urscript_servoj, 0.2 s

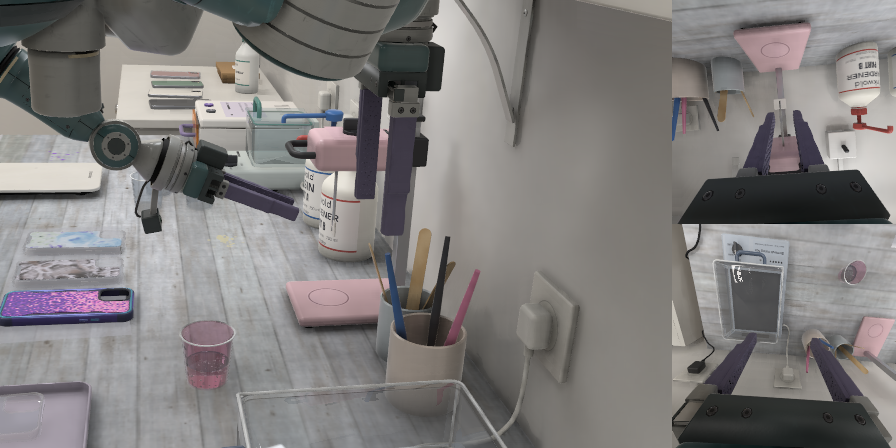R joints 70 2 -70 78 -115 103 -111, 349 11 1058, 0 0 -100, 0 100 0, 80. L joints -30 43 -6 87 55 15 -12, 332 372 926, 93 1 -37, -1 100 0, 26. Torso joints 702. Camera 155 -638 1284, 22 91 -35, 98 -21 6
servoj([1.2152, 0.0382, -1.2256, 1.3532, -2.0008, 1.7951, -1.9381]) # right
rq_move(0) # right
servoj([-0.5298, 0.7457, -0.0965, 1.5246, 0.9559, 0.2575, -0.2041]) # left
rq_move(171) # left
set_torso([0.702])

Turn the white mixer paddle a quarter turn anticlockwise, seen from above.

servoj([-0.4918, 0.7651, -0.1528, 1.4763, 0.9410, 0.3183, -0.1651]) # left
